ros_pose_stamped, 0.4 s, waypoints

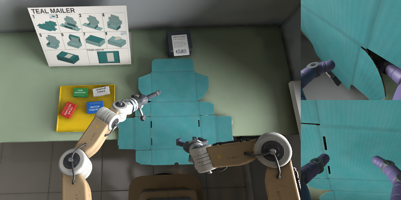R 402 -87 862, 38 0 -92, 0 100 0, 72, tips 0 -45 146, 0 44 147. L 627 66 862, 50 -61 -61, 0 71 -71, 48, tips 0 33 130, 0 -32 130. Base. Camera 264 91 1930, 30 -1 -96, -4 -100 0
right_pose: {position: {x: 0.4020, y: -0.0874, z: 0.8617}, orientation: {x: 0.001, y: 0.981, z: -0.002, w: 0.196}}
right_gripper: {position: 0.0721}
right_thumb: {thumb_x: 0.0000, thumb_y: -0.0446, thumb_z: 0.1460}
right_index: {index_x: 0.0000, index_y: 0.0440, index_z: 0.1467}
left_pose: {position: {x: 0.6268, y: 0.0661, z: 0.8622}, orientation: {x: -0.098, y: 0.892, z: -0.371, w: 0.241}}
left_gripper: {position: 0.0479}
left_thumb: {thumb_x: 0.0000, thumb_y: 0.0326, thumb_z: 0.1301}
left_index: {index_x: 0.0000, index_y: -0.0319, index_z: 0.1305}
base: {forward: 0.0000, left: 0.0000, turn_left: 0.000}

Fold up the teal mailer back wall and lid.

right_pose: {position: {x: 0.4500, y: -0.0874, z: 0.8437}, orientation: {x: 0.002, y: 0.966, z: -0.001, w: 0.257}}
right_gripper: {position: 0.0719}
right_thumb: {thumb_x: 0.0000, thumb_y: -0.0449, thumb_z: 0.1465}
right_index: {index_x: 0.0000, index_y: 0.0431, index_z: 0.1460}
left_pose: {position: {x: 0.6266, y: 0.0659, z: 0.8617}, orientation: {x: -0.095, y: 0.895, z: -0.365, w: 0.240}}
left_gripper: {position: 0.0473}
left_thumb: {thumb_x: 0.0000, thumb_y: 0.0314, thumb_z: 0.1308}
left_index: {index_x: 0.0000, index_y: -0.0322, index_z: 0.1305}
base: {forward: -0.0001, left: 0.0002, turn_left: 0.000}
